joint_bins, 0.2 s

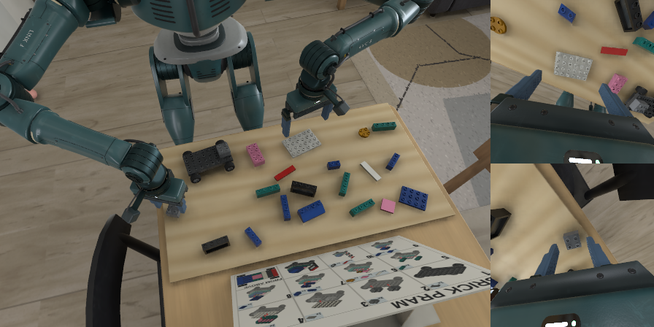R joints 78 35 -96 94 -101 78 -95, 467 -140 55, 0 0 -100, -40 -92 0, 54. L joints 60 65 -73 132 74 -91 81, 327 239 107, 0 0 -100, 28 -96 0, 110. Torso joints 346. Base. Camera 793 21 752, -50 5 -86, 18 98 -4

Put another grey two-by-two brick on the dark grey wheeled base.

128 127 123 127 127 123 123 124 128 128 128 128 128 128 128 255 128 128 128 128
